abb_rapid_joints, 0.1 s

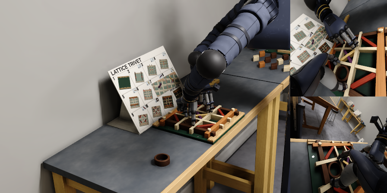R joints 42 25 -86 101 73 -55 -49, 292 36 51, -3 0 -100, -43 90 2, 69, tips 15 5 124, 24 89 126, 6 88 125, -9 40 65, -21 40 57. L joints 51 63 -104 116 40 -20 11, 339 172 51, 0 -2 -100, -44 90 -2, 69, tips 15 -4 125, 24 -88 126, 6 -89 126, -10 -40 65, -22 -39 59. Torso joints 887. Base. Camera -2 1783 866, 29 -87 -39, -95 -29 -6
T_ROB_R: MoveAbsJ [42.1,25.1,-86.0,100.8,73.2,-55.1,-48.8], vmax, fine, tool0;
T_ROB_R: g_MoveTo 68.6;
T_ROB_R: Set_thumb [15.3,4.9,124.5];
T_ROB_R: Set_index [24.0,88.7,125.7];
T_ROB_R: Set_middle [6.1,88.4,125.0];
T_ROB_R: Set_ring [-9.5,40.4,64.8];
T_ROB_R: Set_little [-21.3,39.6,56.6];
T_ROB_L: MoveAbsJ [51.3,62.8,-104.0,116.1,39.9,-20.1,10.7], vmax, fine, tool0;
T_ROB_L: g_MoveTo 69.3;
T_ROB_L: Set_thumb [15.2,-4.1,124.6];
T_ROB_L: Set_index [23.6,-88.3,125.5];
T_ROB_L: Set_middle [6.3,-88.5,125.6];
T_ROB_L: Set_ring [-9.6,-40.0,65.3];
T_ROB_L: Set_little [-21.6,-39.4,58.8];
Set_torso [887.4];
Set_base [0.0,0.0,0.0];

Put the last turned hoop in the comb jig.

T_ROB_R: MoveAbsJ [42.3,25.2,-85.9,101.2,73.2,-55.3,-48.5], vmax, fine, tool0;
T_ROB_R: g_MoveTo 68.7;
T_ROB_R: Set_thumb [15.3,4.8,124.4];
T_ROB_R: Set_index [24.0,88.9,125.7];
T_ROB_R: Set_middle [6.0,88.2,125.0];
T_ROB_R: Set_ring [-9.5,40.8,65.3];
T_ROB_R: Set_little [-21.3,39.5,58.0];
T_ROB_L: MoveAbsJ [51.5,63.0,-103.9,116.6,40.1,-20.4,10.6], vmax, fine, tool0;
T_ROB_L: g_MoveTo 69.0;
T_ROB_L: Set_thumb [15.2,-4.8,124.6];
T_ROB_L: Set_index [23.4,-88.2,125.5];
T_ROB_L: Set_middle [6.3,-88.7,125.7];
T_ROB_L: Set_ring [-9.6,-40.0,65.6];
T_ROB_L: Set_little [-20.6,-39.3,59.8];
Set_base [0.1,-0.1,0.0];
